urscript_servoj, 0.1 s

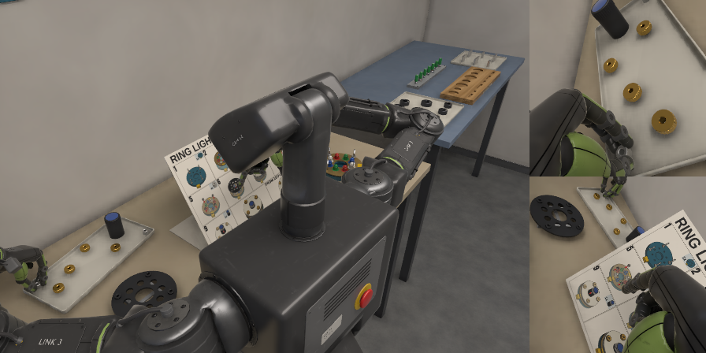R joints 91 85 -68 137 102 -68 10, 328 -230 1040, 0 2 -100, 71 71 1, 72, tips 15 -12 123, 15 105 124, 7 44 75, -10 40 66, -21 39 60. L joints 71 36 -63 46 100 -70 -61, 626 273 859, 0 0 -100, -46 89 0, 6, tips 15 -34 125, 24 -54 126, 7 -57 125, -10 -40 59, -21 -40 54. Torso joints 383. Base. Camera -264 365 1614, 59 -59 -55, -72 -69 -2
servoj([1.5898, 1.4883, -1.1814, 2.3923, 1.7832, -1.1939, 0.1708]) # right
rq_move(65) # right
set_thumb([0.015, -0.012, 0.123]) # right
set_index([0.015, 0.105, 0.124]) # right
set_middle([0.007, 0.044, 0.075]) # right
set_ring([-0.010, 0.040, 0.066]) # right
set_little([-0.021, 0.039, 0.060]) # right
servoj([1.2342, 0.6211, -1.0937, 0.8077, 1.7415, -1.2255, -1.0696]) # left
rq_move(239) # left
set_thumb([0.015, -0.034, 0.125]) # left
set_index([0.024, -0.054, 0.126]) # left
set_middle([0.007, -0.057, 0.125]) # left
set_ring([-0.010, -0.040, 0.059]) # left
set_little([-0.021, -0.040, 0.054]) # left
set_torso([0.383])
set_base([0.000, 0.000, 0.0000])

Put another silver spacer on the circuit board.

set_thumb([0.016, -0.012, 0.123]) # right
set_index([0.015, 0.106, 0.124]) # right
set_ring([-0.010, 0.040, 0.067]) # right
set_little([-0.021, 0.039, 0.059]) # right
servoj([1.2380, 0.6232, -1.0929, 0.8133, 1.7400, -1.2293, -1.0637]) # left
rq_move(255) # left
set_thumb([0.017, -0.043, 0.123]) # left
set_index([0.023, -0.051, 0.125]) # left
set_middle([0.007, -0.053, 0.123]) # left
set_ring([-0.010, -0.041, 0.058]) # left
set_little([-0.021, -0.041, 0.053]) # left
set_base([0.000, 0.000, -0.0001])
